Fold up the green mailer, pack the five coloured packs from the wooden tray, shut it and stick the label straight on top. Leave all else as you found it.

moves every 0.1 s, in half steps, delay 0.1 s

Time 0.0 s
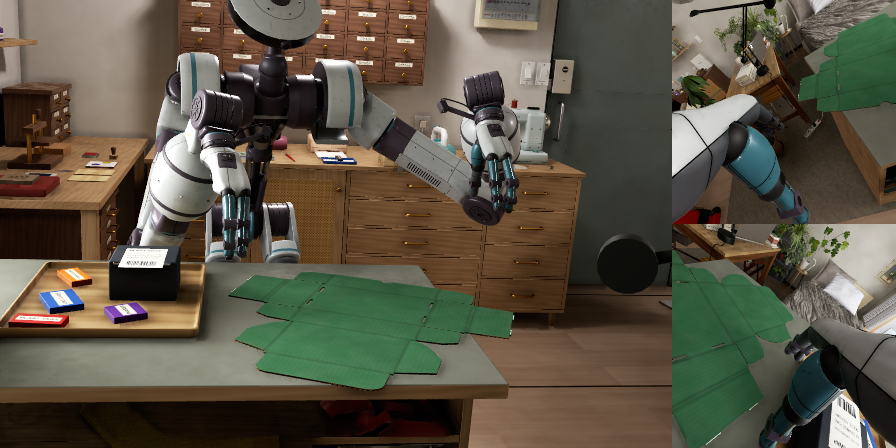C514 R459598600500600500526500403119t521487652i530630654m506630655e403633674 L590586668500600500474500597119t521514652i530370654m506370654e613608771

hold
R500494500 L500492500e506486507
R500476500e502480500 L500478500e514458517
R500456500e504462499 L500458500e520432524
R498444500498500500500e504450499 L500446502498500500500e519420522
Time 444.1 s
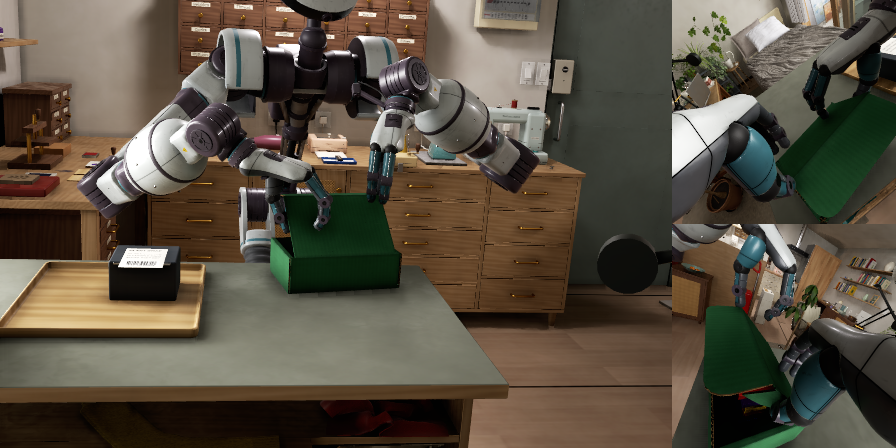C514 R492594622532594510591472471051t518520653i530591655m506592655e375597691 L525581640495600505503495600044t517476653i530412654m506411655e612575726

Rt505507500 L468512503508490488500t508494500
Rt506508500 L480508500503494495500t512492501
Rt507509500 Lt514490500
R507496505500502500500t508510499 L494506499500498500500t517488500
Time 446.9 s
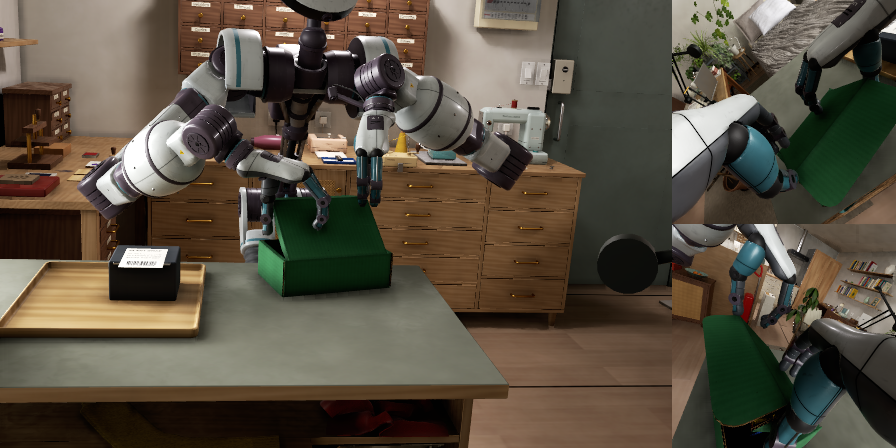C514 R491594622534593511591470472088t514483650i530591655m506592655e375598692 L523582641501600509498491600038t523470653i530412654m506411655e608574721

Rt509503502
L491494496t514488497
Rt509504502 L493478497
Rt509504502 L489464498501494504500t514489497
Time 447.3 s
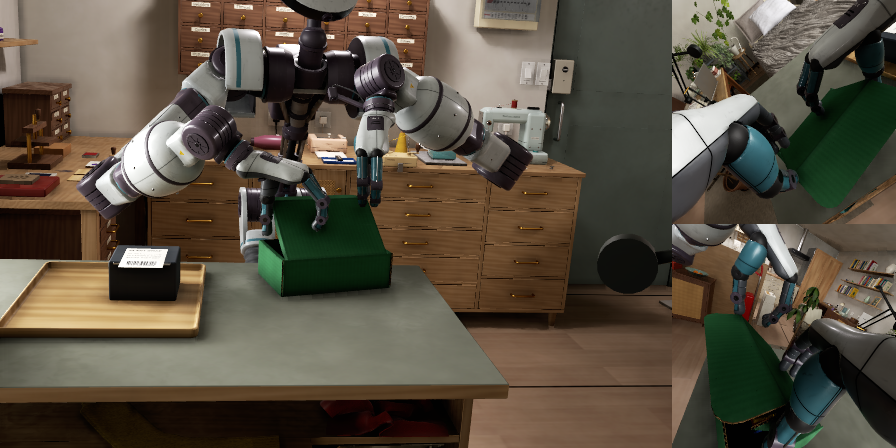C514 R491594623533594511591471472089t517482650i530591655m506592655e374598692 L523581641501600509498491600038t523470653i530412654m506411655e608573720

L478462503503488505500e482474473
Rt507504502 L460472506507480505500e478460464
L445486510509470504500t515489498e470452457
L439498509511468504500t518488498e464454455
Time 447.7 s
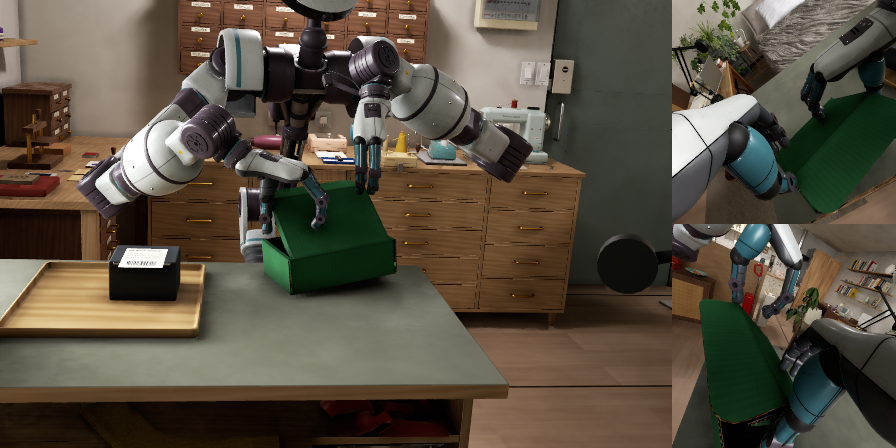C514 R490594622534593511591470472090t517482650i530593655m506592655e374598692 L518575643499599513486487598042t515475653i530412654m506411655e606566715

Rt507504502 L440510507509470504500t523485498e465460460
Rt508504502 L447518499505476505500t528481497e473464469
L457524491t532477497e485466479
Rt512503502 L468524486t535472497e491474486
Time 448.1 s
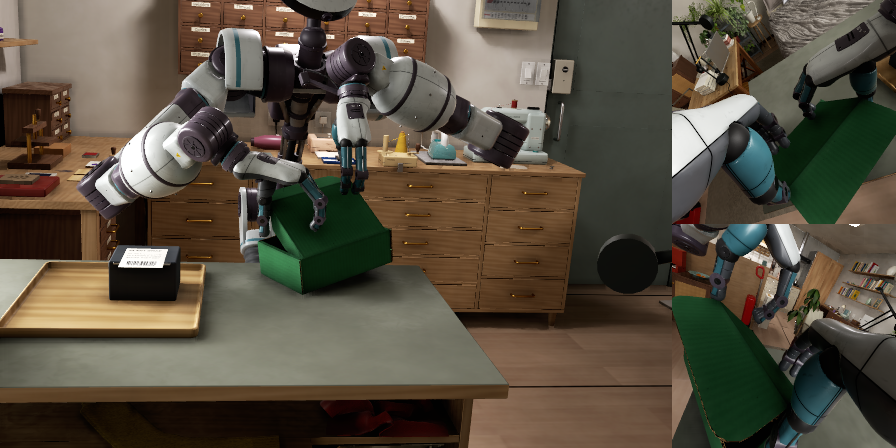C514 R490594622535593512591469474089t511482649i530592655m506592655e375598692 L510578645497598517474482595054t504487652i530412654m506411655e602557710

L479516486499492504500t538466496e490488490
R519502514 L483504485t540462495
Rt515502502 Lt542458494
Rt516502502 Lt543457493
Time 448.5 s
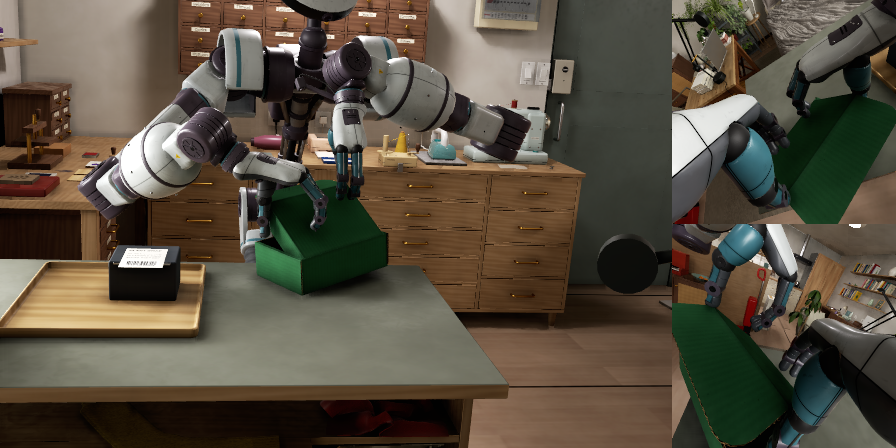C514 R490594622535593513592469475087t510484649i530591655m506592655e375598692 L509579645497598518475481595056t504488652i530412654m506411655e603555710

R515504513t516502502 L487504488t544456492
R510502508t517502503 L492508491497492505500t544456491e500494498
R505502503 L497512495497494505500t543456491e509486504
R502502502 L502512498497496503500t540458490e511482506
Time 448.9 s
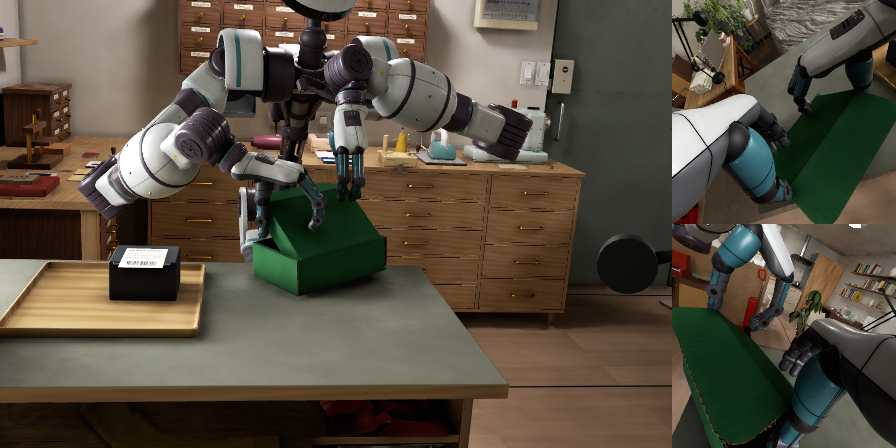C514 R488594620535593513592469475090t510481648i530591655m506592655e375598692 L511581646497598518476481595047t511479653i530412654m506411655e606553712

R502502500t516503502 L502510500498496502500t537462489e511488506
R500502498t515503502 L502510500499496504500e510498506
R497500495 L502510500499498504500
R496500491t512503502 L502512502t525476490
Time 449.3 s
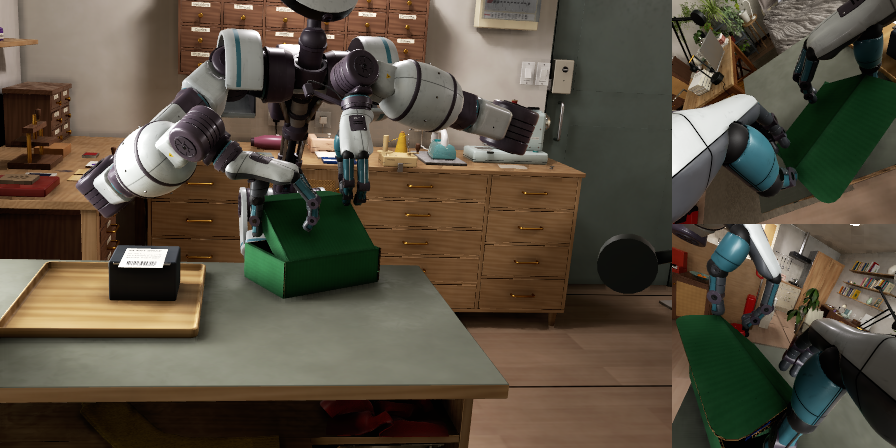C514 R485594618534593512592470473088t515483649i530591655m506592655e374597691 L513583647497598518479482596031t527463652i530412654m506411655e609552714

R493492487t509503502 L505514503498500502500t521480491
R491480479t507504502 L507516505498500502500t518486493
R490468473t504504502 L505514505498500502500t511491496
R490462472t503504502 L500510502t504499499
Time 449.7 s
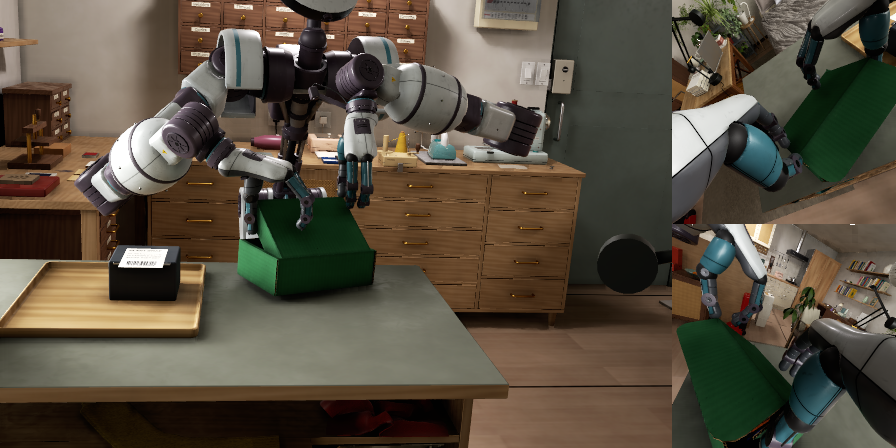C514 R483591614534593511591470472087t520485651i530591655m506592655e374594690 L515585649497598517480482596019t544451646i530412654m506411655e612553717

R488460472t501504502 Lt499505502
R488466472t500505501 Lt495511504
R493476479t500505501 Lt486515506
R498488490t501505501 L500504502t481516505
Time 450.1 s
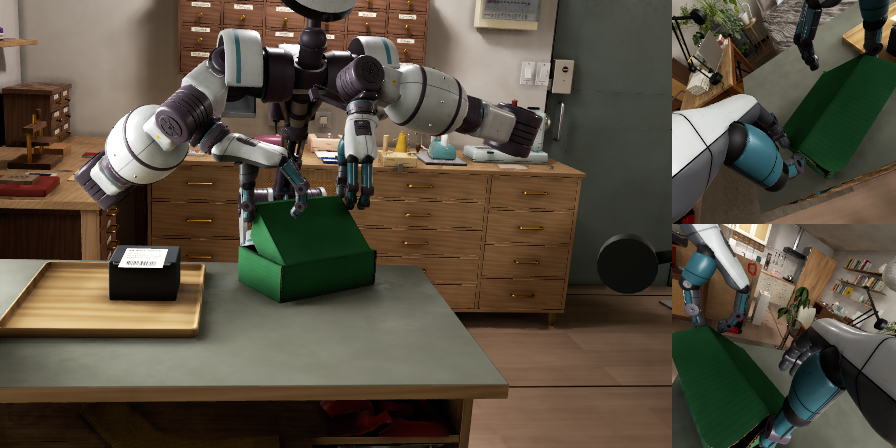C514 R481584608533594510591471470081t520490652i530591655m506592655e375590686 L515585649496598517479483596028t539460650i530412654m506411655e612554717

Rt501505501 Lt483512503
Rt497500500 Lt490507501
Rt497504501
Rt497505502 L500502500504502501500
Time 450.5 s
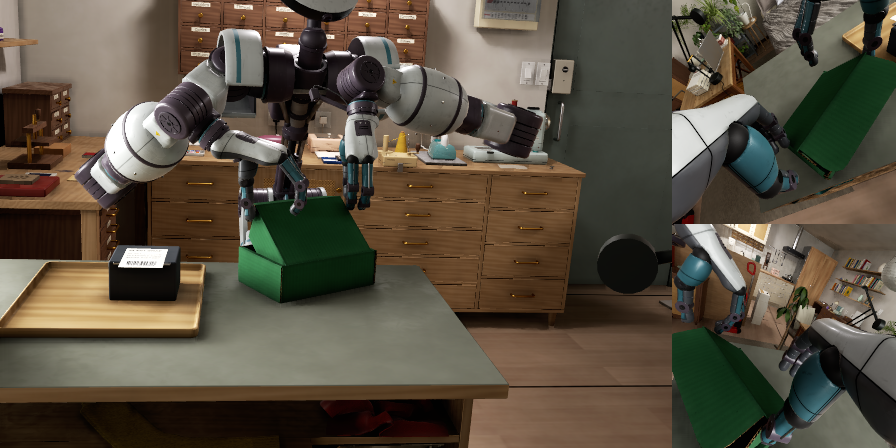C514 R481583608533594510591471470079t519492653i530591655m506592655e375590686 L515585649496598517479483596039t522471653i530412654m506411655e612554717

Rt496496499 L499500496509502502500t499501500i499500501
Rt497492498 L500496492513500503500
Rt497490497 L502492489519500504500
Rt498496498 L501490484526500505500
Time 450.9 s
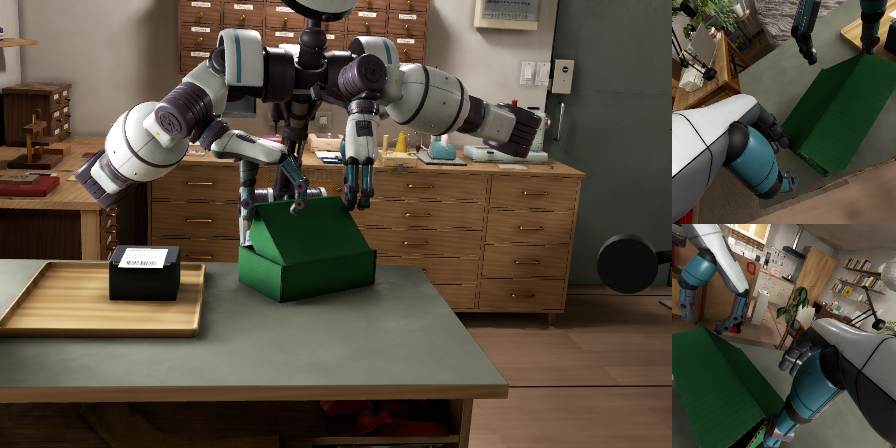C514 R481583608533594510591471470084t515487651i530591655m506592655e375590686 L515584648494597525480474595040t522472653i529411655m506411655e610553715

L497492478532500505500i500501500e474482475
L493494477530500506500e474468473
L492496481524500505500i501501499e481466479
L493498487515500505500e487478486
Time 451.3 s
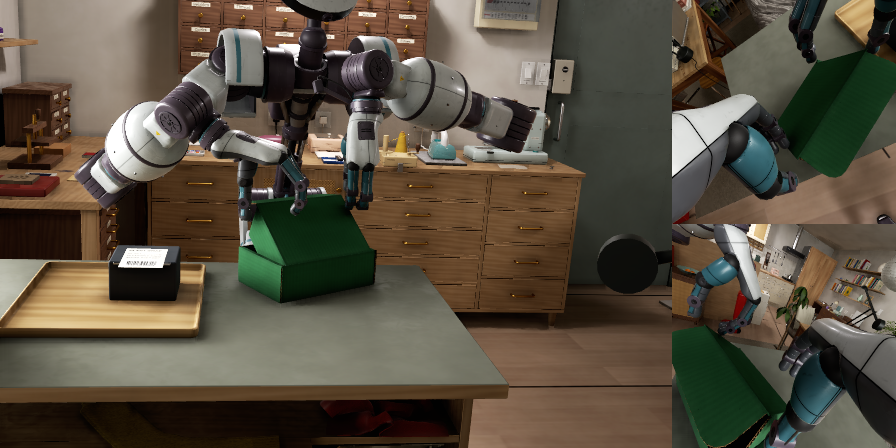C514 R481583608533594510591471470085t514486650i530591655m506592655e375590686 L514583645491589544482455587040t521472653i529412655m506411655e605548710

L494498491511500504500e487488488
L497498495506500501500
hold
L500500498500500500500i500499500
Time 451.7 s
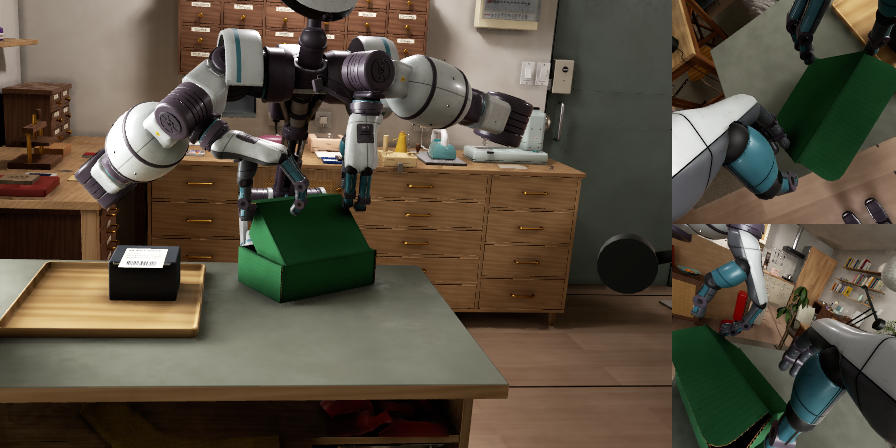C514 R481583608533594510591471470085t514486650i530591655m506592655e375590686 L513582643490586549482450585040t521472653i530413654m506411655e603547709

L500500500
hold
hold
R493492485500498500500
R489484470500494502500
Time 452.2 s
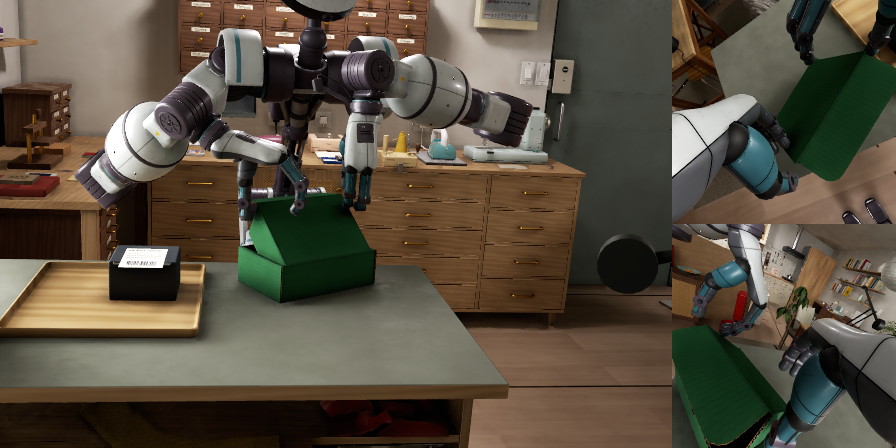C514 R480583607533594510591471470085t514486650i530591655m506592655e376590685 L513582643489587549482450585040t521472653i530412654m506411655e603547709

R505488458499482506500 Li500499501
R528502457500472508500
R542510458500464510500
R547514461499462513500
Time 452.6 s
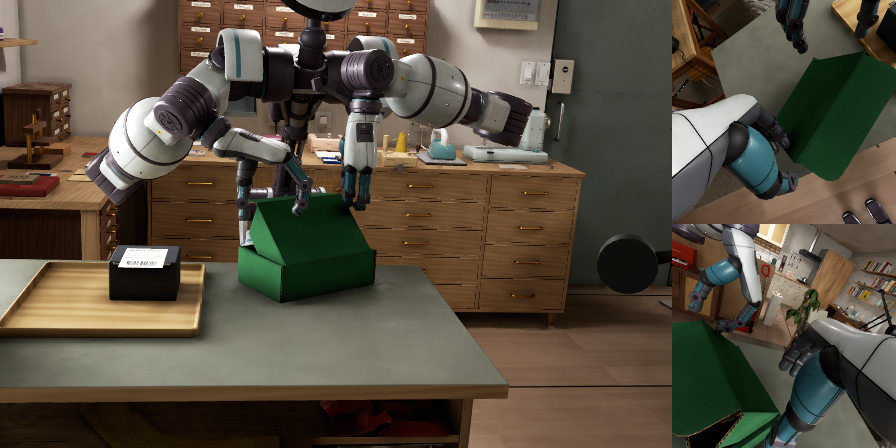C514 R483582599526595515596475487085t514486650i530591655m506592655e389584675 L513582643489587549482450585040t521472653i530412655m506411655e603547709

R550514467499462513500 L500500498
R554518474499464513500 L502496498
R559526487499464513500 L503494497
R563536499497464513500 L503494497i500500499
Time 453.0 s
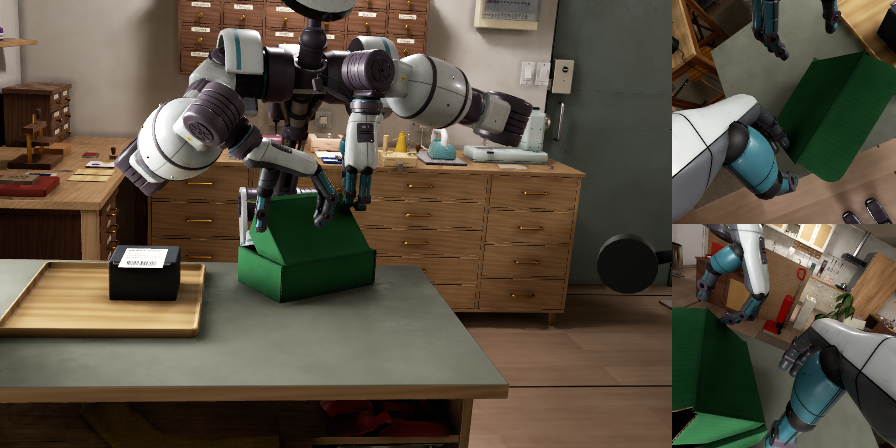C514 R494587594514597520598483513085t514486650i530591655m506592655e409575665 L514582643489587549482450585041t521472653i530411655m506411655e603546709

R568544510496464511500 L502496498
R569548516498464511500
R569548518498466511500
R567544516498470511500 Li500501500
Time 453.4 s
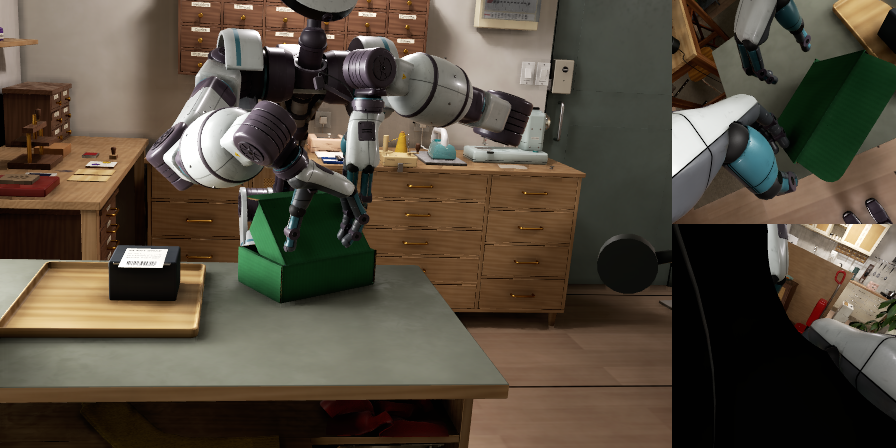C514 R507596597502598521592490538085t514486650i530591655m506592655e427571662 L514581642489586549482450585041t521472653i530411654m506411655e603546708

R552534513498476509500
R535524511499484506500
R515512505498492502500
hold
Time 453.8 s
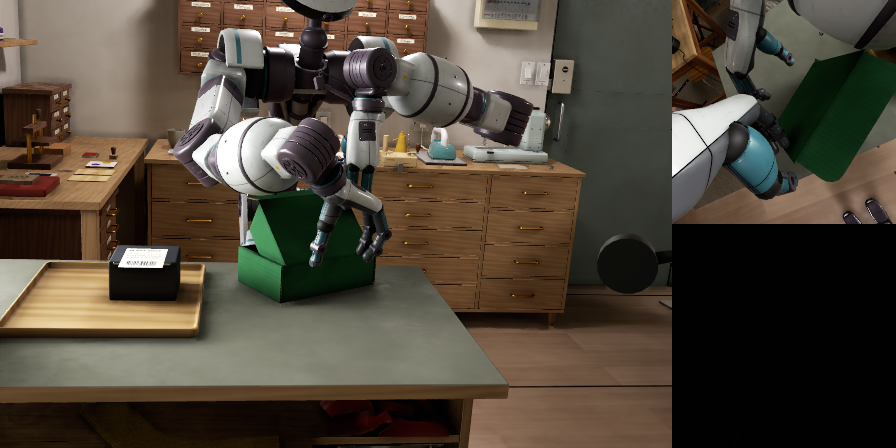C514 R515602599495598521587494550085t514486650i530591655m506592655e438569661 L514581642489587549482450585040t521472653i530412654m506411655e603546708

R498500498500500500500
hold
R500500500 Li501501501
Re491492498
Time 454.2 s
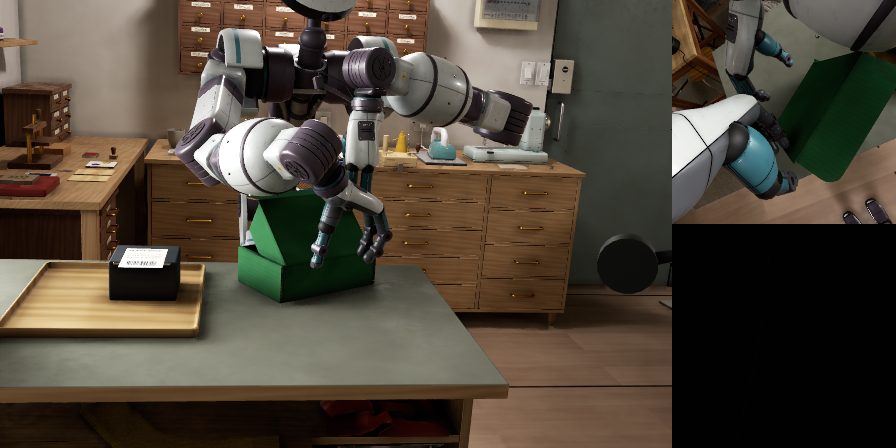C514 R515602599495598521587494550085t514486650i530591655m506592655e438568661 L514581642489587549482450585040t521472653i530412654m506411655e603546708

Re484482493
Re479472490
Re478468491 Li500499500
Re478464491 Li499499500
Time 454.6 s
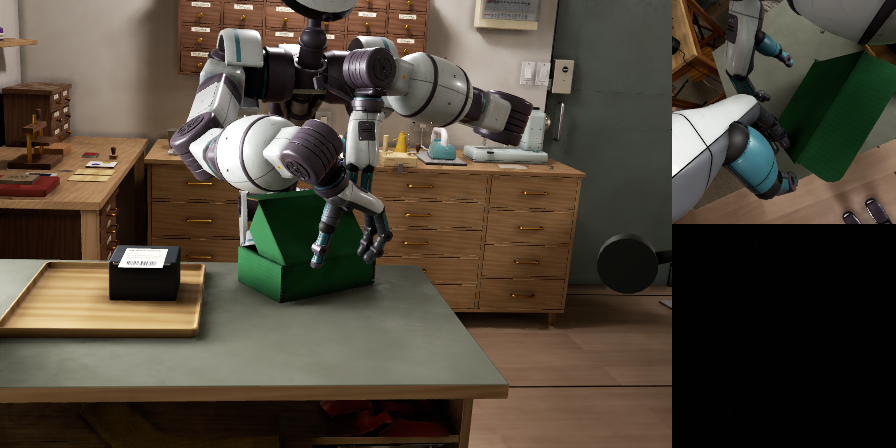C514 R515602599494598521587495550085t514486650i530591655m506592655e434563659 L514581642489587549482450585040t521472653i531413655m506411655e603546708

R500500500e479464490
Re482464492 Li499499499
Re484462491
Re486460493
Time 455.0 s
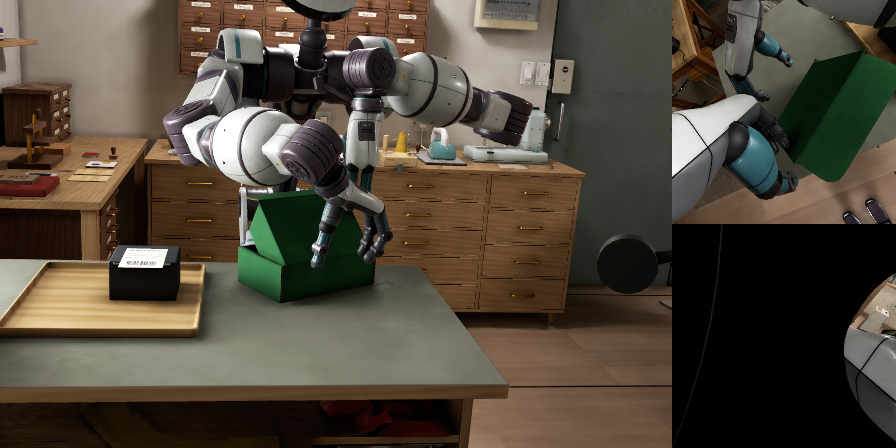C514 R515602599494598521587495550085t514486650i530591655m506592655e431556658 L514581642489587549482450585040t521472653i529412654m506411655e603546708

Re488460492
Re490460494
Re492458493
Re495460495
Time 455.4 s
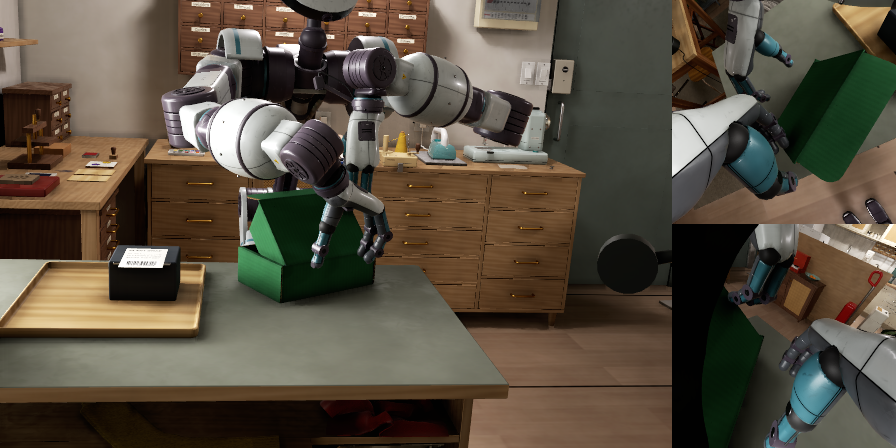C514 R515602599494598521587495550085t514486650i530591655m506592655e429547656 L514581642489587549482450585040t521472653i529411654m506411655e603546708

Re497468497 Li501501501
hold
hold
hold
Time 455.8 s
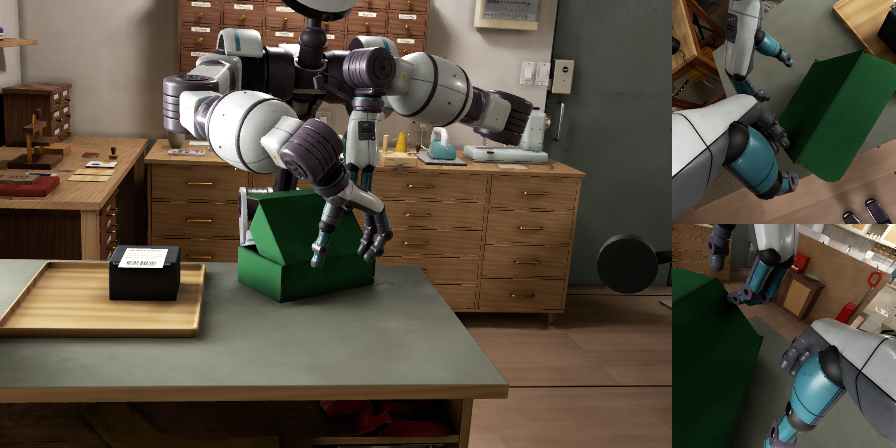C514 R515602599495598521587494550085t514486650i530591655m506592655e428543656 L514581642489587549482450585040t521472653i530412655m506411655e603546708

hold
R498514509497500505500 L498502502502500498500e500490498
R495530515494502510500 L497504505503500497500e497480495
R490538521492502510500 L493504506505500495500e492474491
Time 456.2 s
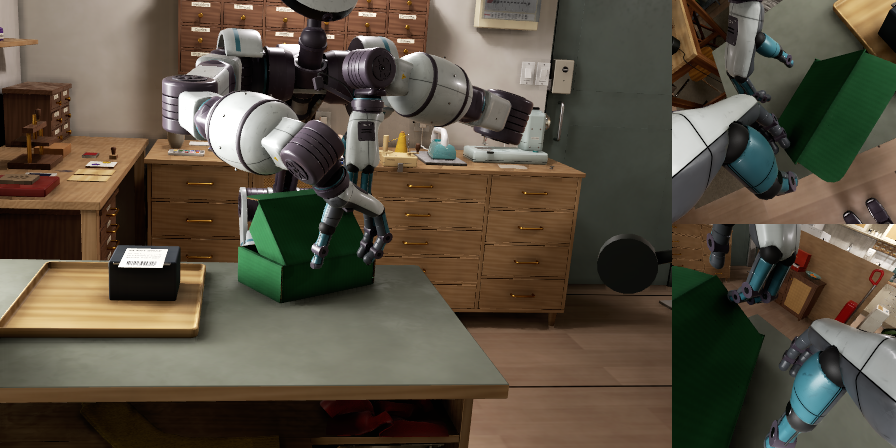C514 R514605600491598519587498549085t514486650i530591655m506592655e426543656 L514581643490586550482449584040t521472653i530412655m506411655e603544708

R487534517494502510500 L491506504507500492500i500500499e487472488
R485530517497502507500 L489506504507500492500e485470487
R487526515 L491510504507500492500e485472487
R487520515 L493508506507500492500i499498500e488472490
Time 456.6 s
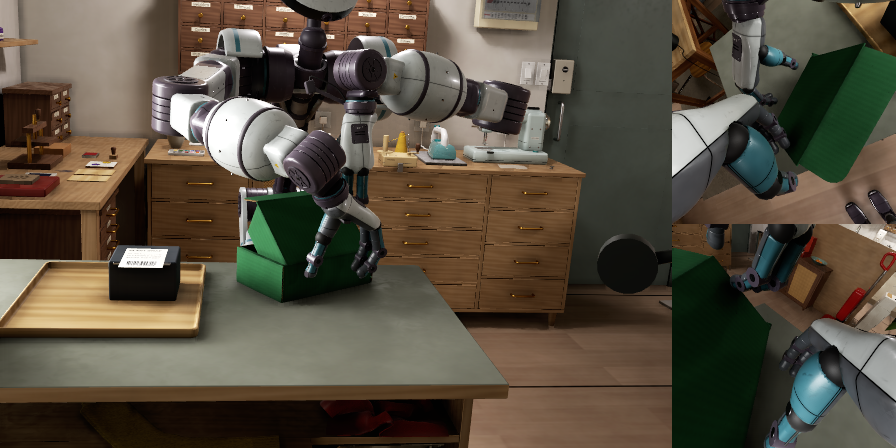C514 R511611603487598516588504548085t514486650i530591655m506592655e421545656 L512583644495584554479447582040t521472653i530413654m506411655e601538706

R489516515 L493508506507500492500e488474490
R492508510498500500500 L493506504505500495500e488484492
L493508504503500497500
R498498500500502500500 L496502501502500498500i500499501
